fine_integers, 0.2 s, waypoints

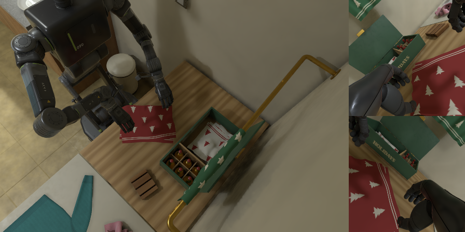R 393 -100 873, 20 -6 -98, 98 5 20, 44, tips 15 17 124, 21 77 125, 4 77 125, -12 77 122, -28 80 109. L 439 128 871, 19 -6 -98, -90 38 -20, 44, tips 14 -17 124, 21 -76 125, 4 -77 125, -13 -77 122, -28 -79 109. Base. Camera 843 -342 2052, -23 35 -91, 75 66 7
39342,-10004,87260,20383,21354,1452,4433,1454,1725,12418,2088,7654,12517,407,7662,12504,-1218,7689,12159,-2803,7951,10940,43859,12772,87051,-16644,25079,-2376,4404,1443,-1728,12418,2111,-7609,12524,423,-7655,12540,-1273,-7686,12165,-2779,-7877,10928,0,0,0

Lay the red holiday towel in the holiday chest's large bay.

43010,-13293,88272,18748,23607,1442,4813,1458,1516,12418,2088,7854,12517,407,7862,12504,-1217,7936,12160,-2703,8151,10940,43498,11470,88109,-18265,24063,-1394,4915,1547,-1520,12418,2111,-7909,12524,422,-7943,12542,-1273,-7981,12165,-2779,-8177,10928,28,18,1
